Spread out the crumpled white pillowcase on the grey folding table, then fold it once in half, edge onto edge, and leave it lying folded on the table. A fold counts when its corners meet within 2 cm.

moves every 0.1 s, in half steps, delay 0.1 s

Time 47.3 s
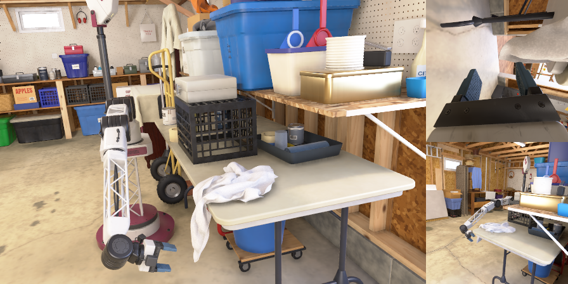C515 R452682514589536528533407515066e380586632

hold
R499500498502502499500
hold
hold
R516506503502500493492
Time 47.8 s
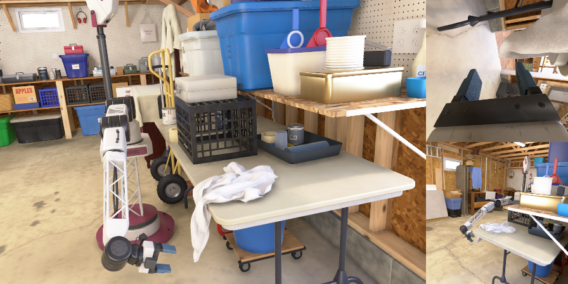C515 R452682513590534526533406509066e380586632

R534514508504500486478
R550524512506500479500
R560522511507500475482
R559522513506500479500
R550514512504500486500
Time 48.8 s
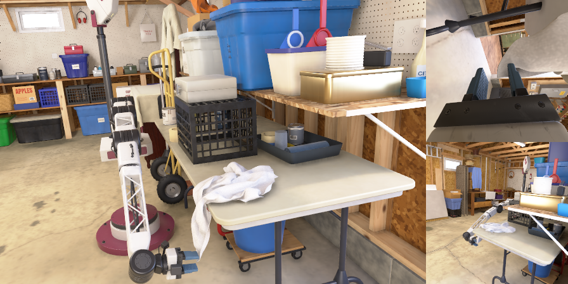C515 R476689518595514528514401504040e392606636

R508502504
hold
R500500500500500500480
hold
R500500500
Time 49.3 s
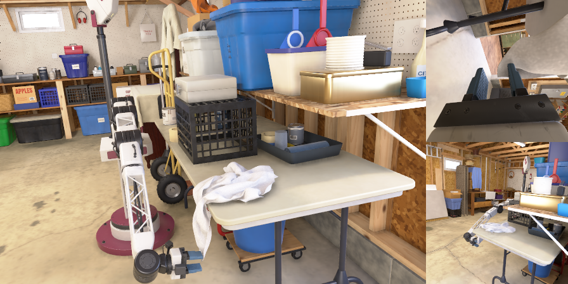C515 R477690519595514528514401504040e392606636

hold
hold
hold
hold
hold
R500500500500500500480
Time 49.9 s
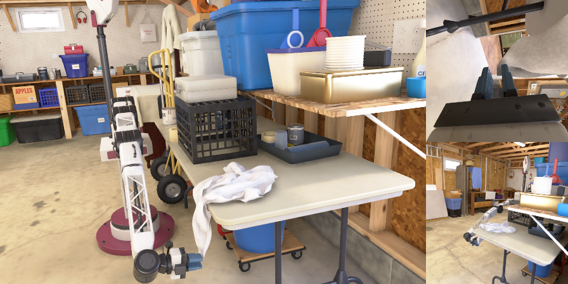C515 R477690519595514528514401504020e392606636

hold
hold
hold
hold
hold
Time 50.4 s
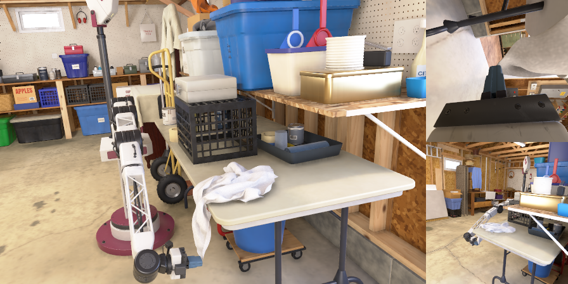C515 R477690519595514528514401504000e392606636

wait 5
R484488495498500507500
R467472487496500514500
R451454478492500521500
R443454478492500528500
R447454479493500525500
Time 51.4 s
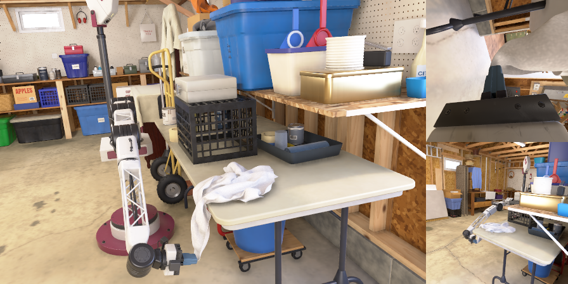C515 R470683516593526527525404508000e388590634

R462466487495500518500
R481486493
R492494496499500504500
R498502501
hold
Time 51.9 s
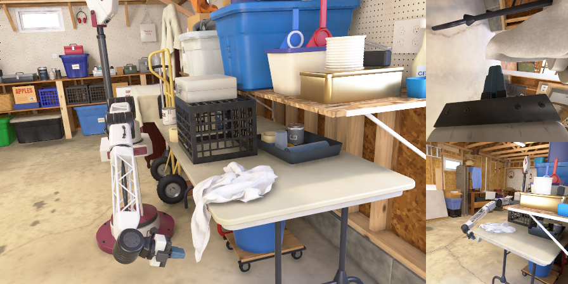C515 R462678514589538525536407510000e386583634

hold
hold
hold
hold
hold
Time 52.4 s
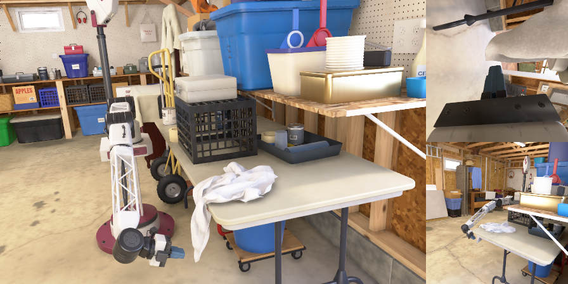C515 R462677514589538525536407510000e386583634

hold
hold
hold
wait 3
R500500500493496498510
R501502502486494496511
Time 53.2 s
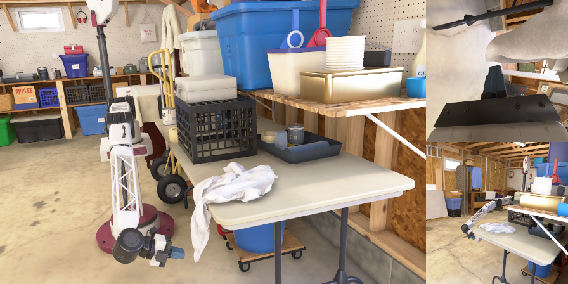C515 R462677514589538526536407511000e386583634

R501502502481492491500
R501500502476490491518
R499502503472490490500
R499500503470490491514
R499502503472488490500
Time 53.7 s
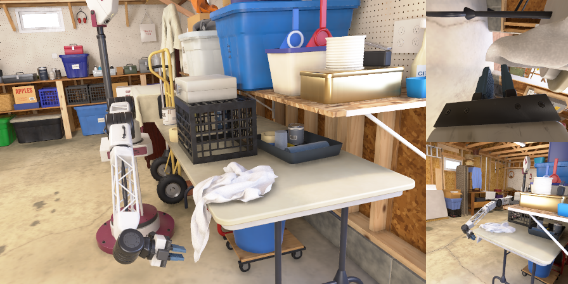C515 R462678514590536525527410534024e386583634

R501500502472488490507
R499504503472490490500
R499502503472490490507e499490498
R499502503472490492500
R501502502472490492508
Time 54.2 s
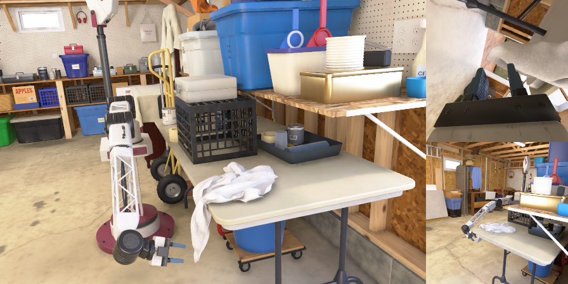C515 R462678515590535525515420559040e386582634

R499502503472488490500
R499502503472488490507
R499500503470490491500
R499502503470490491507
R499502503472488490500
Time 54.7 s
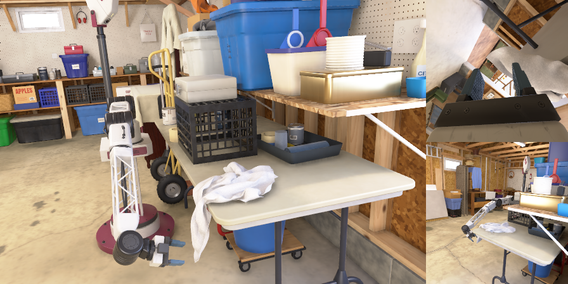C515 R462679516591534524501439579061e385582634

R499502503472488490508
R499502503472490490500
R501502502472490492507
R501502502472488492500
R499502504472488490507
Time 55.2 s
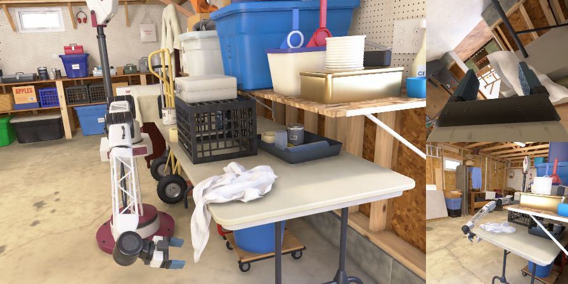C515 R462679516591533525488463592077e385583634

R499504504472490490500
R499502503472490490507
R499502503472490490500
R499502503474490491504
R501502502479492494500
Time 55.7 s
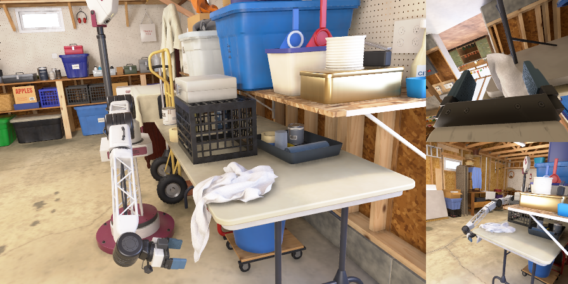C515 R462680517591531526476490597094e385584635

R500502500486494494500
R500500500492496496500
hold
hold
hold
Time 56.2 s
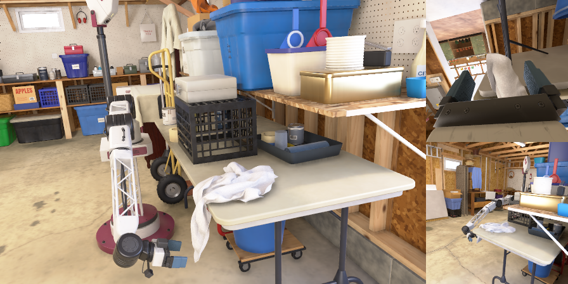C515 R462680517591531527472500596094e385585635

R516506505
R535512512
R547518517
R551518515
R553518517
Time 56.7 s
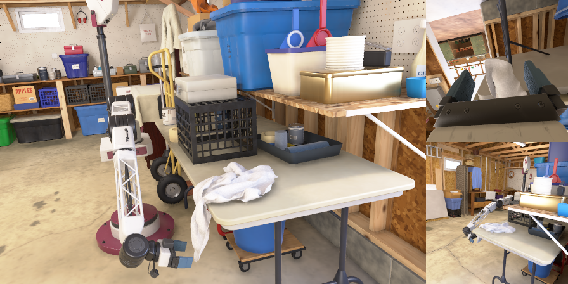C515 R469683520591531527472500596094e390587636

R551516515
R547514515
R540512513
R521508506
R507504502
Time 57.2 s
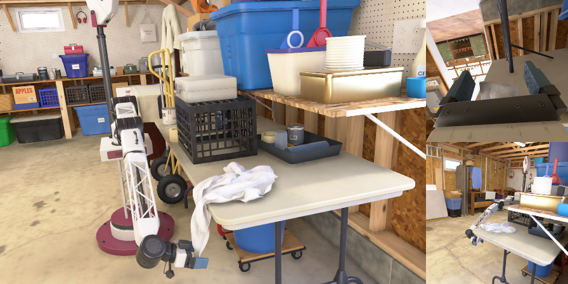C515 R481687523591531527472500596094e396591638

hold
R500500500500500500481
hold
R500498500
hold
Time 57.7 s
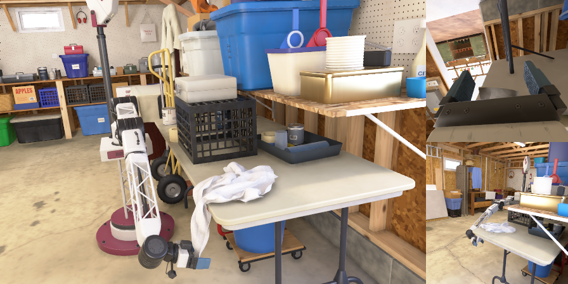C515 R482687523591531527472499596086e396591638

hold
hold
R500500500500500500481
hold
R500502500
